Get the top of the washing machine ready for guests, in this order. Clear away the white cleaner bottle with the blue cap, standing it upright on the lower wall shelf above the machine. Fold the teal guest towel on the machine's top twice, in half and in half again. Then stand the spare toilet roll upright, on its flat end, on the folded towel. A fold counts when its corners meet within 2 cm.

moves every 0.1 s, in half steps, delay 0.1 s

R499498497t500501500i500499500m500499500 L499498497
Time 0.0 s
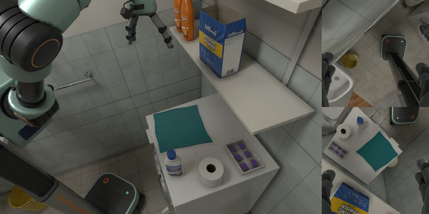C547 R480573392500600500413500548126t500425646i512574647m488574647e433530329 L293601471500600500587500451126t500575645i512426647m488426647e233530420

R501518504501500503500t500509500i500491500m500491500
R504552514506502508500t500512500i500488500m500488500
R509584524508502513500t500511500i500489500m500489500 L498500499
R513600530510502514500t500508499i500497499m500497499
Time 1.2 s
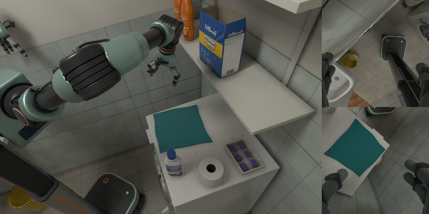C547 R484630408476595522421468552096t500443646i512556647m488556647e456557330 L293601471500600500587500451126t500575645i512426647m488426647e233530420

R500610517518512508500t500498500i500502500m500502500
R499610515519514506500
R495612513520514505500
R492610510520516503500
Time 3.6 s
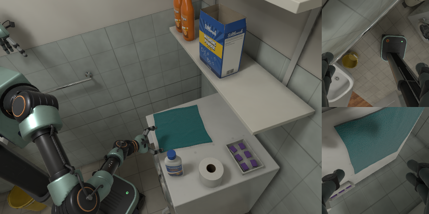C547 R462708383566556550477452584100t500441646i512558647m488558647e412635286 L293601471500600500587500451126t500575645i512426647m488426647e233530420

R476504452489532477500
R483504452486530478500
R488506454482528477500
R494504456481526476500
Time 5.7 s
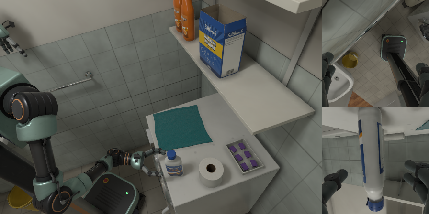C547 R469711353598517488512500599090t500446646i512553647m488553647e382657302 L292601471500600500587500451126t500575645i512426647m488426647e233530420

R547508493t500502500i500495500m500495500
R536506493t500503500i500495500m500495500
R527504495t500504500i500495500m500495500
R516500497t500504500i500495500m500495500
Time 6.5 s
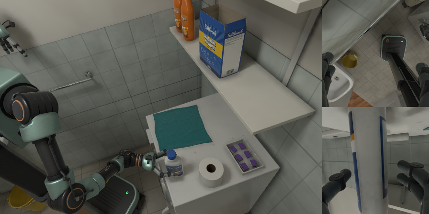C547 R481714352598517487513500599072t500453646i512541647m488541647e393657302 L293601471500600500587500451126t500575645i512426647m488426647e233530420

Rt500504500i500495500m500495500
Rt500504500i500495500m500495500
Rt500505500i500495500m500495500
R498498499t500505500i500495500m500495500
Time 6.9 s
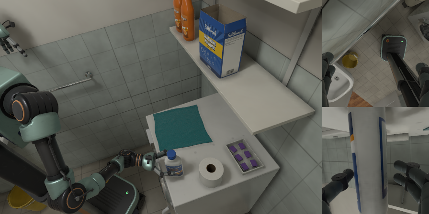C547 R481714352598517487513500599063t500457646i512537647m488537647e393657303 L292601471500600500587500451126t500575645i512426647m488426647e233530420

Rt500505500i500495500m500495500
Rt500505500i500495500m500495500
Rt500505500i500495500m500495500
Rt500505500i500495500m500495500
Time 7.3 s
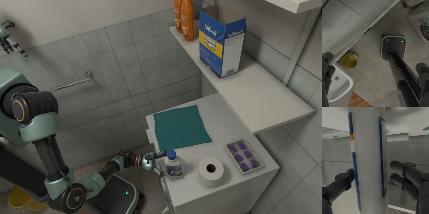C547 R481713352598517487513500599051t500463646i512531647m488531647e393657302 L292601471500600500587500451126t500575645i512426647m488426647e233530420

Rt500505500i500495500m500495500
Rt500500499i500495500m500495500
Rt500499500i500495500m500495500
Rt500507499i500496499m500496499
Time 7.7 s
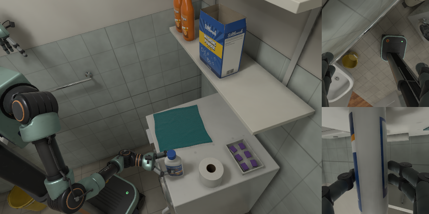C547 R481713352598517487513500599043t500465646i512526647m488526647e393657302 L292601471500600500587500451126t500575645i512426647m488426647e233530420

Rt500519496i500490497m500490497
Rt500528491i500483494m500483494
Rt500529490i500481493m500481493
Rt500529490i500479493m500479493
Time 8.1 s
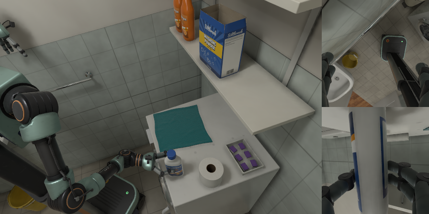C547 R481713352598517487513500599040t500468645i512524647m488524647e393657302 L293601471500600500587500451126t500575645i512426647m488426647e233530420

hold
hold
R506474502
R513446506500502500500
R523416519501506498500
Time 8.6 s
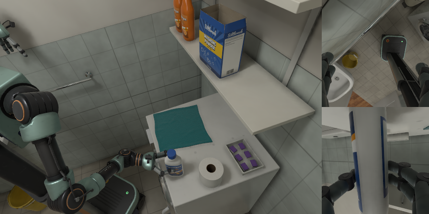C547 R483709352598518487513500599039t500468645i512524647m488524647e395655300 L293601471500600500587500451126t500575645i512426647m488426647e233530420

R530402525501508498500
R537394534499510497500
R541396535498510499500
R544396538500510500500
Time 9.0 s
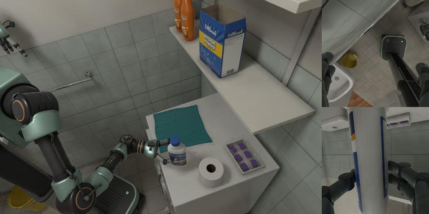C547 R490689358597517480520500598039t500468645i512524647m488524647e410651299 L293601471500600500587500451126t500575645i512426647m488426647e233530420

R542398538500510500500
R543396536501510498500
R540396533499510497500
R540390533499510497500
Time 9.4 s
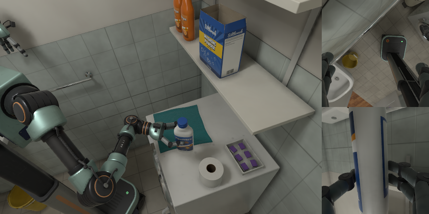C547 R499671365595518475526500597039t500468645i512524647m488524647e424646303 L293601471500600500587500451126t500575645i512426647m488426647e233530420

R538392532500510500500
R538394530500508500500
R540390526499508497500
R539392522499506497500
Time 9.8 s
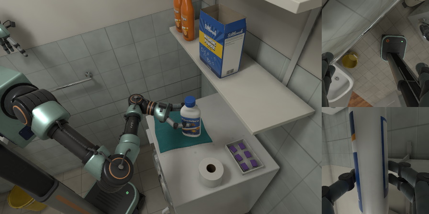C547 R508650372593518468532500595039t500468645i512524647m488524647e442636310 L293601471500600500587500451126t500575645i512426647m488426647e233530420

R540390520501504498500
R541388516501504498500
R542390512
R547394510
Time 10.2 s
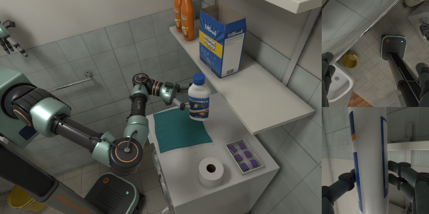C547 R517628376592518465536500593039t500468645i512524647m488524647e453623317 L293601471500600500587500451126t500575645i512426647m488426647e233530420

R557398507
R570412501498498499500
R581430498500494500500
R596452497501492498500
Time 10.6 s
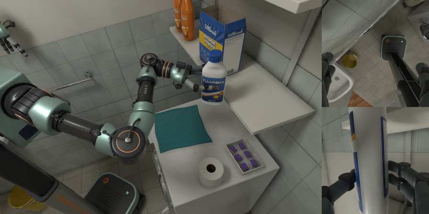C547 R531609377592518465535501594039t500468645i512524647m488524647e458615321 L293601471500600500587500451126t500575645i512426647m488426647e233530420

R601478496501490498500
R602502497499488497500
R590514497499488497500
R566530497499488497500
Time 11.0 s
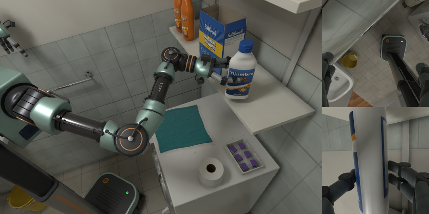C547 R555607376594518472528500596039t500468645i512524647m488524647e459619328 L293601471500600500587500451126t500575645i512426647m488426647e233530420

R539534498
R515528499
R502514501500496500500
R496504501
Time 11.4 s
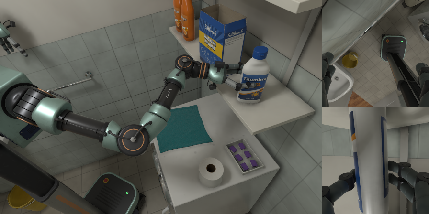C547 R562613376595517476525500597039t500468645i512524647m488524647e459621329 L293601471500600500587500451126t500575645i512426647m488426647e233530420

hold
hold
hold
R498496499500500500500
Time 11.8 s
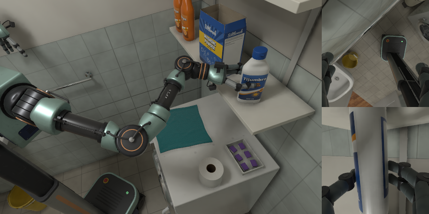C547 R562614376596517476524501597039t500468645i512524647m488524647e458621329 L293601471500600500587500451126t500575645i512426647m488426647e233530420

hold
hold
hold
R496494499
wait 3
